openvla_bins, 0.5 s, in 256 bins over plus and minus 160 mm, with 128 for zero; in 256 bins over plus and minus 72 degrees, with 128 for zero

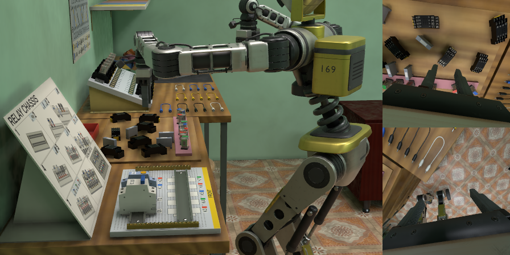R 223 -269 2025, 1 96 28, 57 -23 78, 110. L -153 -88 1743, 1 96 27, 7 -27 96, 42. Base. Camera 515, -1 -96 -28

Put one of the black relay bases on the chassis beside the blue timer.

128 128 128 128 128 128 255 126 138 214 128 130 129 96 128 128 128
